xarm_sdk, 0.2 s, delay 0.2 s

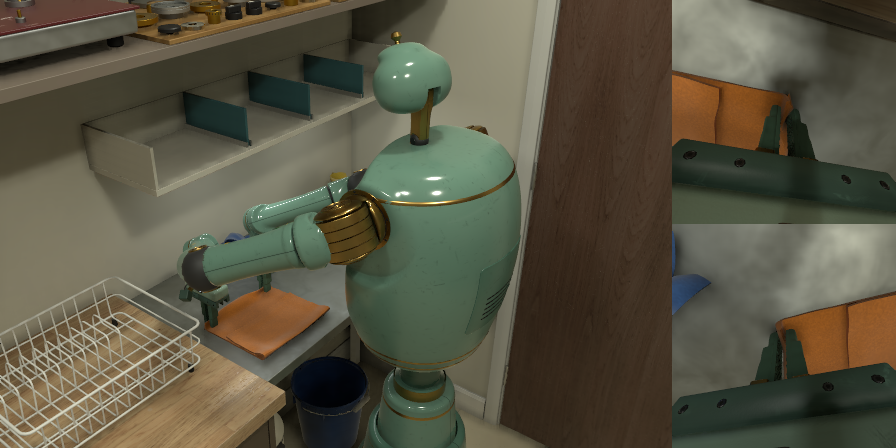R 509 -6 878, 0 0 -100, -100 0 0, 7. L 512 193 876, 0 -1 -100, 100 0 0, 10. Base. Camera -610 1098 1919, 54 -69 -48, -79 -61 -1
right.set_servo_cartesian([508.5, -6.0, 877.6, 179.9, 0.2, -89.9])
right.set_gripper_position(56)
left.set_servo_cartesian([511.7, 193.1, 875.8, 179.9, 0.5, 89.9])
left.set_gripper_position(77)
base.move(0.0, 0.0, 0.0)

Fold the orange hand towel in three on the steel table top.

right.set_servo_cartesian([506.5, -6.9, 878.0, 180.8, 0.0, -89.9])
right.set_gripper_position(0)
left.set_servo_cartesian([508.9, 194.0, 877.8, 179.3, 0.2, 89.9])
left.set_gripper_position(39)
base.move(-0.1, 0.0, 0.0)
